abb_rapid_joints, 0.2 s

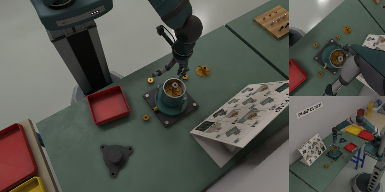R joints -28 44 86 51 -65, 541 227 231, 3 -60 -80, -4 80 -60, 96, tips 15 -36 107, 21 130 107, 4 128 109. Torso joints 810. Base. Camera 841 -34 837, -39 22 -89, 48 88 0
MoveAbsJ [-27.9,43.8,85.7,50.6,-65.3], vmax, fine, tool0;
g_MoveTo 96.0;
Set_thumb [14.9,-36.0,106.8];
Set_index [21.2,129.8,107.4];
Set_middle [3.8,128.5,109.0];
Set_torso [809.8];
Set_base [0.0,0.0,0.0];

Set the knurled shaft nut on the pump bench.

MoveAbsJ [-27.9,43.4,86.5,48.5,-61.8], vmax, fine, tool0;
Set_thumb [14.9,-25.0,115.8];
Set_index [21.2,116.8,118.4];
Set_middle [3.7,117.5,119.0];
